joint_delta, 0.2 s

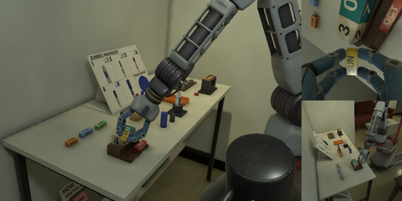R joints -8 21 125 126 -4 66, 871 63 109, 53 1 -85, -85 8 -52, 15, tips 18 -15 146, 18 16 146, -18 16 146, -18 -16 146. Torso joints 330. Base. Camera 780 825 536, 2 -93 -37, -100 -4 5

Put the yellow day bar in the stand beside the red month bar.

R480510497475445622485t500507498i500488496m500489496r500510497 B500500500
